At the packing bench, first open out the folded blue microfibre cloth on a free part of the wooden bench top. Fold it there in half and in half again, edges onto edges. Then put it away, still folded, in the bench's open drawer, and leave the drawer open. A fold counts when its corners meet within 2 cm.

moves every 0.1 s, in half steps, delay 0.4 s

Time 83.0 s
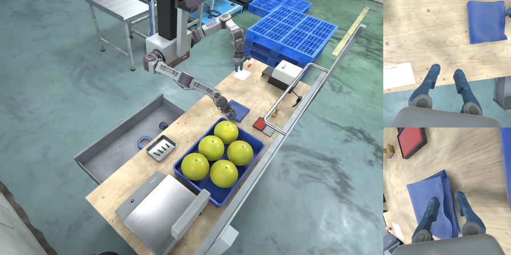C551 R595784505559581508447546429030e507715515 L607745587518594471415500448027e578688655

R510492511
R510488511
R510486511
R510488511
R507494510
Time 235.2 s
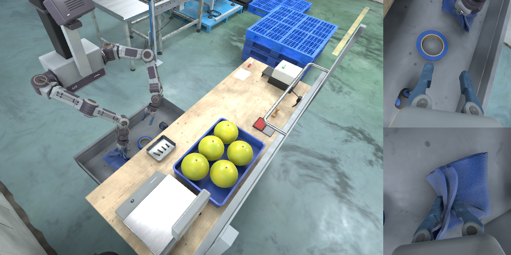C551 R409823441492592461438465430007e370737468 L444795493464582455414490551051e446711562

hold
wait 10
R501502502514500488511
R505502504527500477529
R511498508528500472500
R514498513524500476500
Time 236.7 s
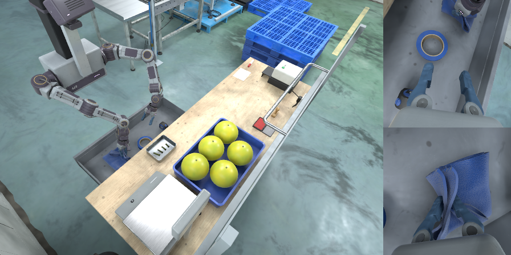C551 R410823441493592461437466430007e370737468 L444795493464582455414490551051e446711562

R515500519517500485500
R515500521
R518500527504500498500
R522502534
R526502538
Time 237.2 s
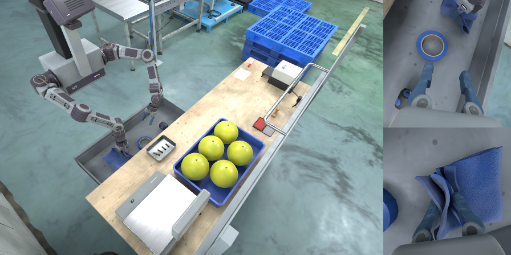C551 R411824443507597476434486426027e366731452 L444795493464582455414490551051e446711562

R526500536
R521500532
R517492525
R511456517
R506416508e499444458
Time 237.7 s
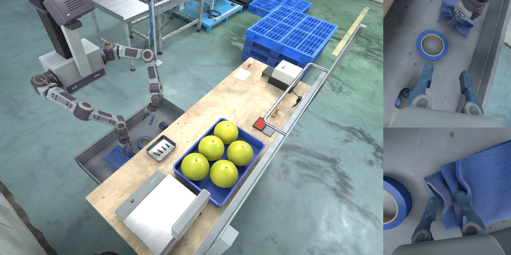C551 R416824450508597478434489426036e368732456 L444795493464582455414490551051e446711562

R495396494502498499500
R485398483506498499500
R466406466511498499500
R449414450516498496500
R429422428522496495500
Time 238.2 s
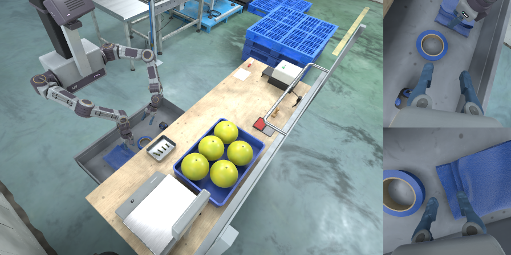C551 R419814455509597478433490426036e370728458 L444795493464582455414490551051e446711562

R412430413528494492500
R395440397532494492500
R388452391534494492500e338478413
R418470423526496493500e380492447
R458486463
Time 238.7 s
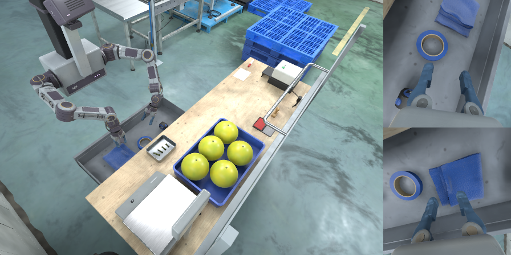C551 R409794444513599489435500424036e359712437 L444795493464582455414490551051e446711562

hold
hold
hold
hold
hold
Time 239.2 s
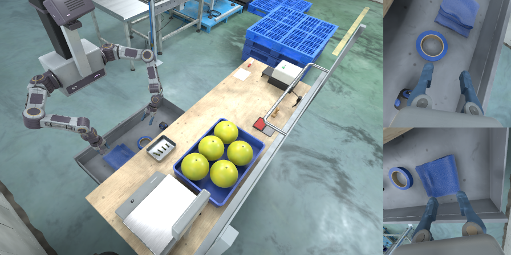C551 R391786427518598507438517423036e330707420 L443796493464582455414490551051e446711562

R532528526485500501504
R562556554471500501507
R580576571465500502500
R576576569467502501505
R562576554473502500500
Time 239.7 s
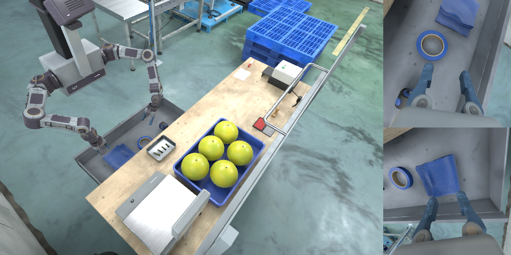C551 R392786427518598507438517423036e330707420 L444795493464582455414490551051e446711562

R550574544481500498500
R538574534e547558552
R529574526495500498500e533560546
R518574518
R513570511
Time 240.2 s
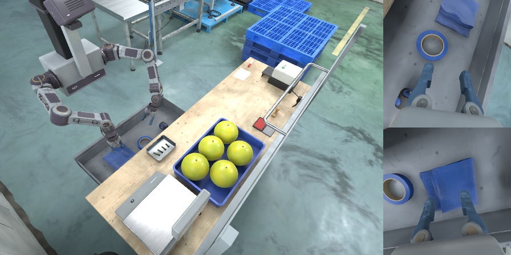C551 R407803441515598485437498422047e353715432 L444795493464582455414490551051e446711562

R508566507
R504560503499500498491
R496540497
R495518494498500501482
R494504492
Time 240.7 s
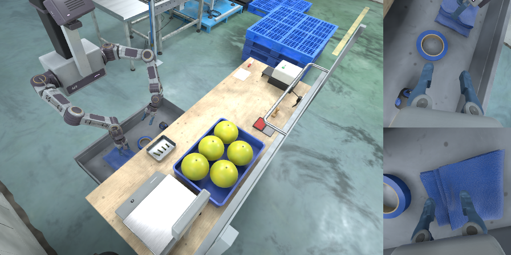C551 R412819445516597482437495422047e361727443 L444795493464582455414490551051e446711562

R495502494496500502490
R494502492496500502490
R493500490494500505490
R493500490492500506490
R494500492492500506490
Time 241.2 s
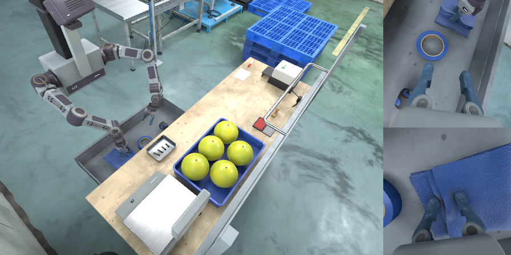C551 R412826445515597481437494422029e362733447 L444795493464582455414490551051e446711562

R495500496495500503490
R499500498496500502490
R499500498498500501491
R500500500500500500494
R501500502500500500495
